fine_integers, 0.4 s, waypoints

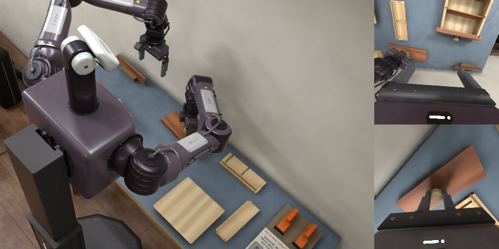R 538 -20 41, 0 0 -100, -62 -79 0, 29. L 493 173 308, 0 0 -100, 0 100 0, 110. Base. Camera -322 -585 1367, 52 35 -78, 68 -72 13
53771,-1992,4089,-29667,10231,23,2921,49250,17279,30757,-1,-31396,9,11000,0,0,0

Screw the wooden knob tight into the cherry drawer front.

53837,-1895,4006,-21884,22519,80,0,49236,17273,30760,-2,-31396,14,11000,10,1,0
